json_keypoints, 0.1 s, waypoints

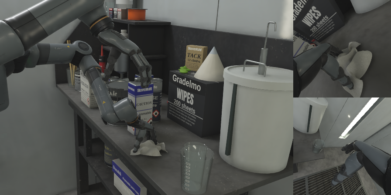R 593 36 402, 0 0 -100, 100 0 0, 96, tips 17 -13 122, 29 106 124, 6 107 125, -18 107 121. L 549 420 15, 0 2 -100, -44 -90 -2, 96, tips 18 15 121, 29 -103 125, 6 -107 124, -18 -106 121. Camera 857 -716 598, -25 92 -30, 96 27 3
{"right": {"points": [592.8, 35.9, 521.9, 534.8, 36.1, 401.9, 650.8, 36.2, 402.0], "thumb": [16.8, -12.7, 121.9], "index": [29.1, 105.9, 123.5], "middle": [5.6, 107.0, 124.6], "ring": [-18.0, 106.8, 121.1]}, "left": {"points": [549.3, 417.1, 134.7, 523.3, 367.9, 13.6, 574.8, 471.8, 15.9], "thumb": [17.6, 14.7, 121.3], "index": [28.7, -102.9, 124.5], "middle": [5.6, -106.6, 124.1], "ring": [-17.9, -106.2, 121.2]}}

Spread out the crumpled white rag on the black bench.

{"right": {"points": [595.1, 37.9, 521.0, 537.0, 38.0, 401.0, 653.0, 38.0, 400.9]}, "left": {"points": [553.7, 419.7, 126.5, 515.9, 376.2, 6.3, 590.2, 465.3, 6.7], "thumb": [17.2, 11.6, 122.5], "index": [29.6, -108.6, 122.9], "middle": [5.6, -107.8, 125.1], "ring": [-17.7, -107.1, 121.1]}}
